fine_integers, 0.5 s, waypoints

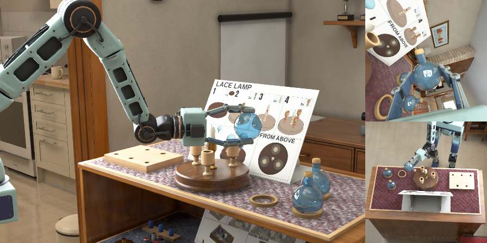R 729 -138 207, 93 -36 -3, 1 -7 100, 77. Camera -153 -1380 546, 47 86 -21, 87 -48 -2
72908,-13762,20669,14225,9136,9720,7705

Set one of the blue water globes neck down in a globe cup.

73695,-8551,24455,9749,12473,4280,6261
